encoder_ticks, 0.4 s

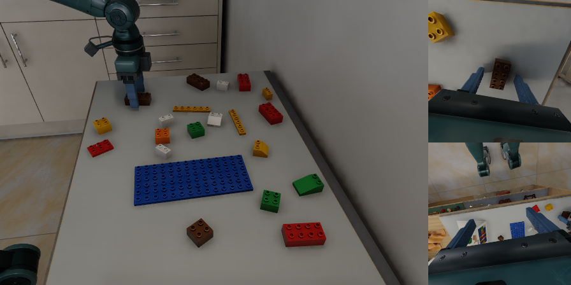R joints 114 17 -68 94 -63 115 -92, 351 -34 286, 0 0 -100, 0 100 0, 110. L joints -65 145 43 66 123 -71 4, 574 327 31, 0 0 -100, 23 97 0, 66. Torso joints 255. Base. Camera 616 -374 463, 17 73 -66, 98 -22 2
3344,2239,1276,3115,1336,3358,1000,110,1307,3701,2532,2797,3453,1236,2089,66,255,0,0,2048

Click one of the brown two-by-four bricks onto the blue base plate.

3344,2239,1276,3115,1336,3358,1000,110,1303,3701,2532,2797,3452,1240,2088,66,255,0,0,2048
